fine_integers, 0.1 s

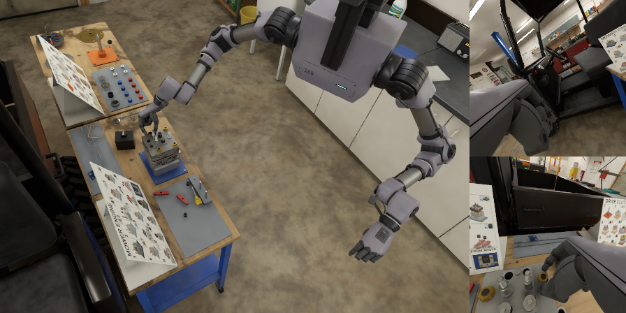R 391 -582 174, 27 29 -92, 50 -86 -13, 11, tips 15 28 125, 22 64 126, 5 44 68, -12 41 60, -27 38 55. L 435 359 270, 32 -14 -94, -94 9 -34, 0, tips 21 -44 80, 20 -47 125, 5 -44 74, -11 -40 66, -27 -37 60. Base. Camera 1035 189 1256, -55 -29 -78, -56 83 9
39060,-58207,17440,-27864,-7129,-5064,1108,1518,2788,12488,2198,6417,12575,500,4375,6764,-1152,4112,6046,-2725,3817,5476,43550,35919,27013,-19592,22076,-4898,0,2110,-4426,8028,2042,-4739,12462,500,-4352,7406,-1132,-4024,6610,-2695,-3720,5987,0,0,0

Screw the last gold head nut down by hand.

39015,-58222,18008,-27863,-7128,-5063,1096,1498,2807,12391,2170,6428,12573,500,4390,7314,-1153,4021,6490,-2738,3768,5800,43529,35914,27048,-19591,22077,-4898,0,2113,-4477,8068,2050,-4732,12497,500,-4352,7396,-1130,-4024,6601,-2704,-3718,5979,1,-2,0
